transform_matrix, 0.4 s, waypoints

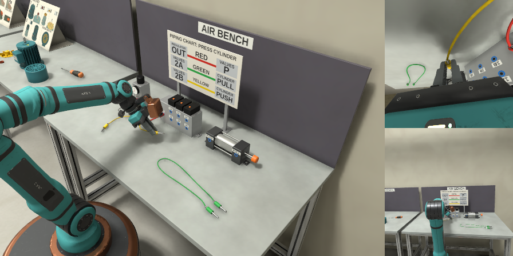R 469 36 58, 42 -40 -82, 68 73 0, 13. Camera -26 -980 893, 46 66 -59, 83 -56 1
matrix: -0.598 0.682 0.420 0.469 0.555 0.731 -0.397 0.036 -0.578 -0.005 -0.816 0.058; gripper: 0.013

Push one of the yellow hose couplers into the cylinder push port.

matrix: -0.755 0.372 0.540 0.495 0.303 0.928 -0.215 -0.031 -0.582 0.001 -0.813 0.060; gripper: 0.000
